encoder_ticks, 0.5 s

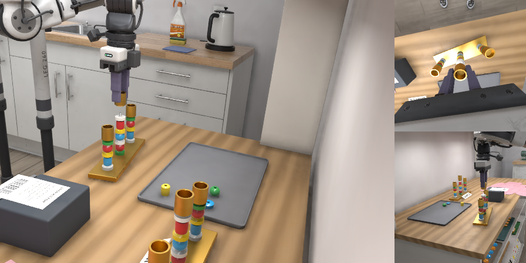R joints -79 105 81 136 73 85 -72, 562 49 175, -1 0 -100, -26 97 0, 27. Torso joints 641. Base. Camera 1141 -587 436, -45 81 -37, 85 52 9
1150,3245,2975,3594,2880,3018,1225,27,641,0,0,2048

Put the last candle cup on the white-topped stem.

1154,3230,3021,3609,2929,2992,1213,17,641,0,0,2048
